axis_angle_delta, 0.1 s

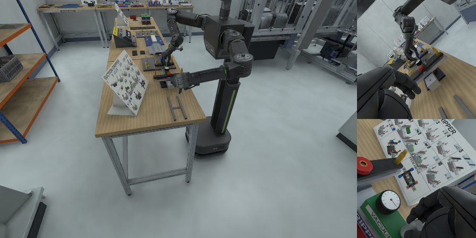R 440 -79 1023, 5 -2 -100, 97 26 4, 9, tips 13 29 104, 21 49 105, 5 53 104, -9 36 47, -18 35 42. L 445 355 1070, 0 -34 -94, -1 94 -34, 52, tips 13 -7 105, 20 -71 106, 6 -72 105, -9 -34 55, -18 -33 50. Base. Camera 655 1177 1595, -19 -71 -67, -97 23 2

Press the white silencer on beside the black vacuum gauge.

right position: 0.1 0.0 -0.3; gripper: 0.0; thumb: 0.2 1.8 -0.7; index: -0.2 -0.8 -0.3; middle: 0.0 -1.0 -0.4; ring: 0.0 0.0 0.0; little: 0.0 0.0 0.0
left gripper: 5.2; thumb: 0.0 0.0 0.0; index: 0.0 0.0 0.0; middle: 0.0 0.0 0.0; ring: 0.0 0.0 0.0; little: 0.0 0.0 0.0
base: 0.0 0.0 0.0
